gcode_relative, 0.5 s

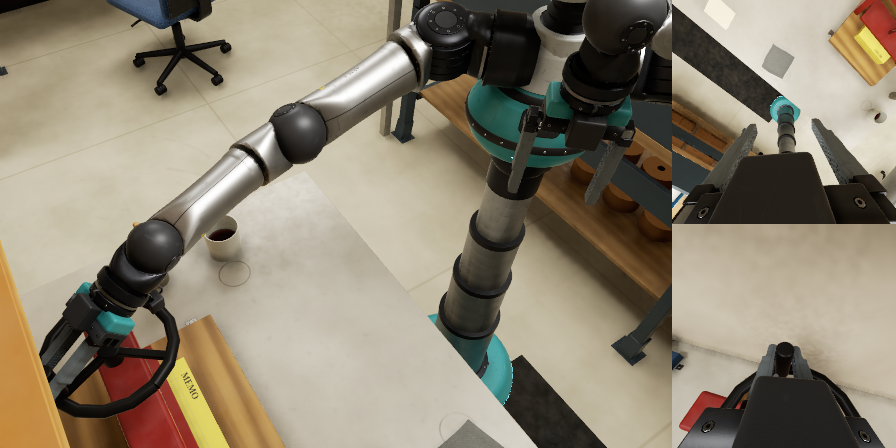R 646 -598 1278, 72 -48 -50, -55 -83 0, 22. L 340 -13 1470, 0 0 -100, 0 -100 0, 80. Camera 879 -161 1988, -63 -14 -77, -22 97 0

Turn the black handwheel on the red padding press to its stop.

T1 G91 G1 X-15.7 Y-24.6 Z-0.4 A-0.1 B0.0 C-2.3 S18.5
